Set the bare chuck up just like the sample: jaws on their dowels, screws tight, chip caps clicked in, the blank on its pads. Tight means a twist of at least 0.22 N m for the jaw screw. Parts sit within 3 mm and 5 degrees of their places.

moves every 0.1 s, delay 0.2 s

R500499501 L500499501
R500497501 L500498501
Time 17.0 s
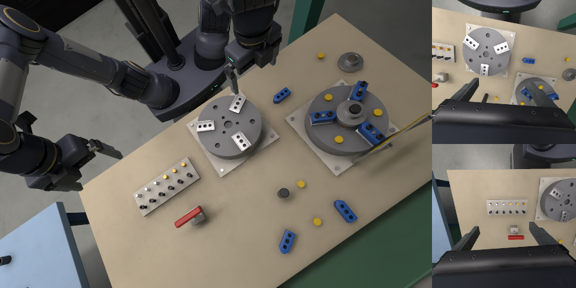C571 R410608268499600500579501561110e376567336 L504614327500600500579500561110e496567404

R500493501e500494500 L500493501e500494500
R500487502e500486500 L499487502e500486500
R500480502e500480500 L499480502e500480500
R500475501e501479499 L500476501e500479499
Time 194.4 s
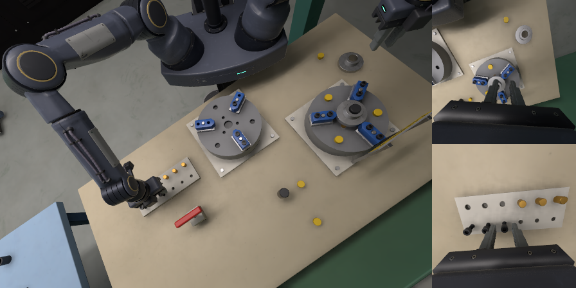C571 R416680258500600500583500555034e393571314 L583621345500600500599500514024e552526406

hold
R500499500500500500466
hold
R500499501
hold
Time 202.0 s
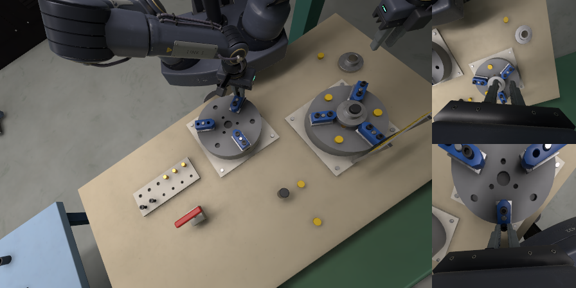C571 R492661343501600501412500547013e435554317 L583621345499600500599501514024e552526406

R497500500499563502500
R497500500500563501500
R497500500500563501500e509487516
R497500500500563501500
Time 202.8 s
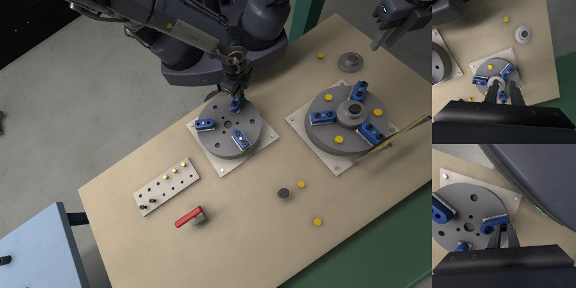C571 R492661343501600500566499575013e443542331 L583621345499600500599501514024e552526406

R498501501500563501500
R498501501500562501500
R498501501500562500500
R498501501500563500500
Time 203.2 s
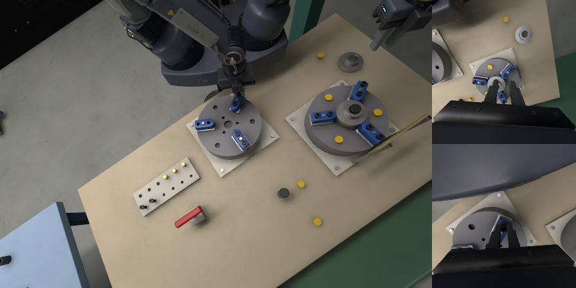C571 R492661343500600500599500485013e449536342 L583621345499600500599501514024e552526406

R499501501500564500500
R499501501500563501500e515496520
R499501501500558501510
R499501500500540500500
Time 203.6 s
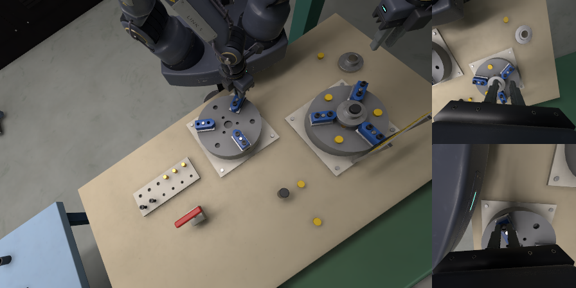C571 R492661343500600500550500414013e455534351 L583621345499600500599501514024e552526406

R499501500500518500500
hold
hold
hold
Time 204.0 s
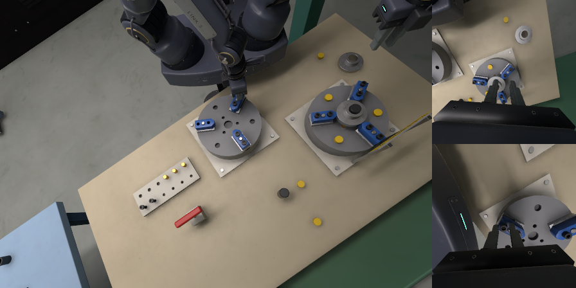C571 R492661343500600500515500401023e458533354 L583621345499600500599501514024e552526406

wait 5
R498500501
hold
R498500501
hold
hold
R499499501500476499500
R499499501500451499500
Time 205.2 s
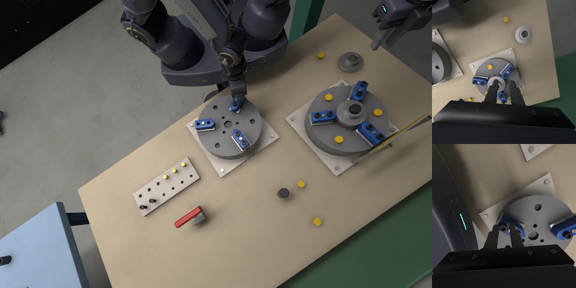C571 R492661343500600500516500401023e458533354 L583621345499600500599501514024e552526406

R498500501500439499500
R499500501500438499500
R499499501500439500500e486507476
R499499500499438500500
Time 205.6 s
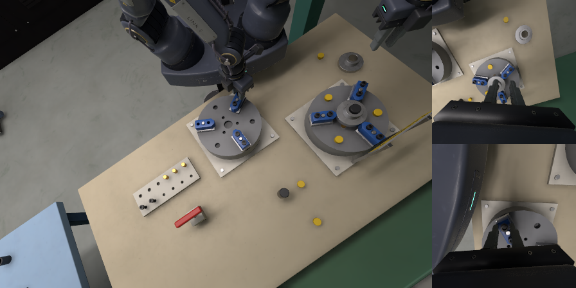C571 R491661343500600500573500432023e454534349 L583621345499600500599501514024e552526406

R499500500500437499500
R499500501500439499500
R499500501500438499500
R498499502500439500500e487513478
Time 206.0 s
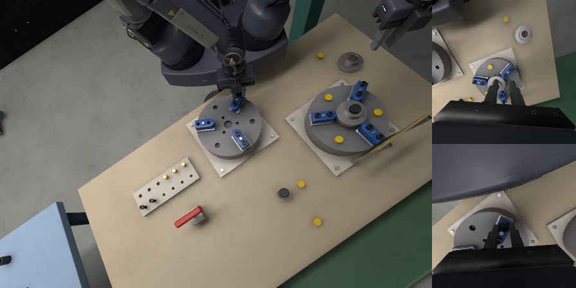C571 R492661343500600500596500527023e447538338 L583621345499600500599501514024e552526406

R499499501500439500500
R499500501500439499500
R499500501500437499500
R499500501500439500500
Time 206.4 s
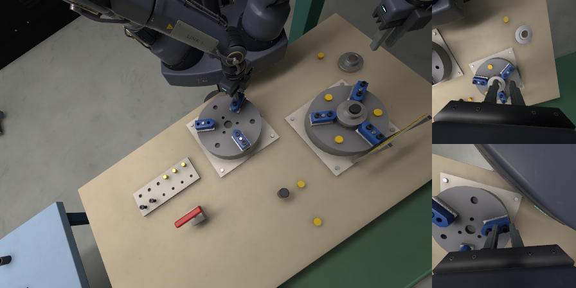C571 R492661343500600500539500592023e442544329 L583621345499600500599501514024e552526406

R499499501500439500500
R499500501500438499500
R499500500500439499500e490516483
R498500501500437499500
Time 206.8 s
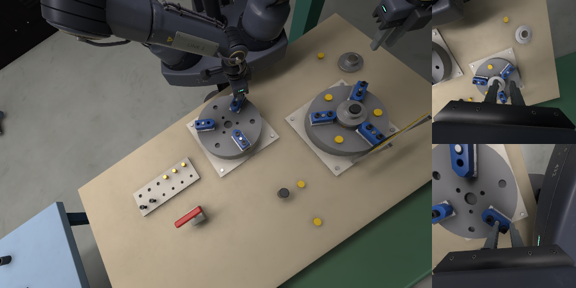C571 R492661343500600501454499589023e438549322 L583621345499600500599501514024e552526406

R499499501500439499500
R499499501499438499500
R499500501499438499500e493517486
R499500501500438499500
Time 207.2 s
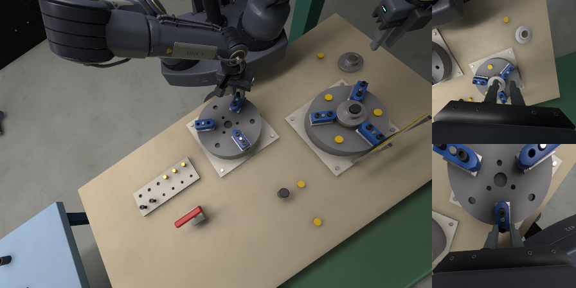C571 R492661343500600500402500519023e435556316 L583621345499600500599501514024e552526407

R499500501500437500500
R499499500500437499500
R499500501500439499500
R499500501500442499476e495516491
